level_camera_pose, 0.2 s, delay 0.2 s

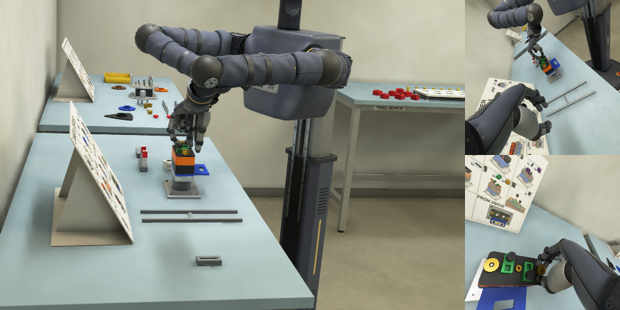R -118 497 1920, -1 100 0, -98 -1 22, 14, tips 9 32 124, 25 58 125, 5 63 125, -10 42 56, -22 41 51. L -59 403 1537, 0 100 0, 30 0 -96, 26, tips 14 -26 124, 24 -67 125, 6 -67 125, -10 -40 66, -22 -39 60. Base. Camera 1490, 2 27 96, 100 -8 0
R471624730499600500402499522014t500500500i500500500m500500500r500500500l500500500 L485601634500600500530500404026t500500500i500500500m500500500r500500500l500500500 B500500500

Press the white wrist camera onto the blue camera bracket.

R471625730500600500402500522027t505494501i500510500m501505500r500499506l501498503
